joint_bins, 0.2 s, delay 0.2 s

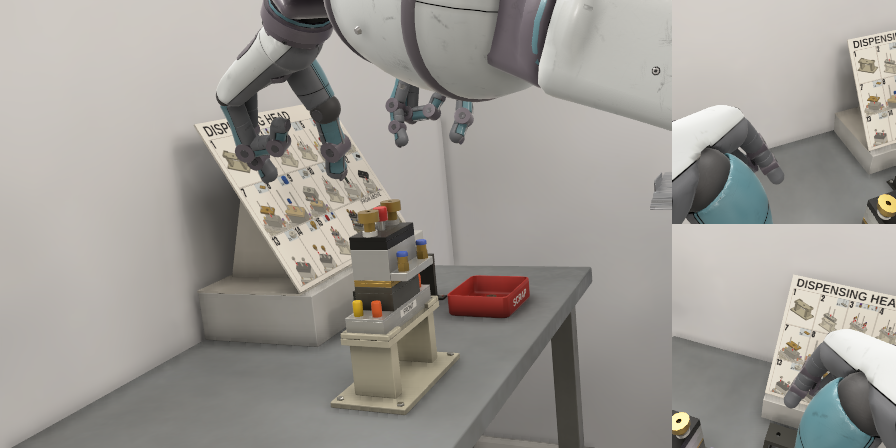R joints 138 27 -81 93 79 -68 70, 817 112 301, -6 39 -92, 99 15 0, 40, tips 21 16 153, 21 99 154, 8 54 93. L joints -21 104 78 96 99 -65 38, 765 457 310, 6 -41 -91, -99 -15 0, 40, tips 21 -16 153, 21 -99 155, 9 -54 93. Torso joints 278. Camera 199 1113 404, 61 -77 -18, -79 -60 -11

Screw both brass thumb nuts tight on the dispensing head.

done
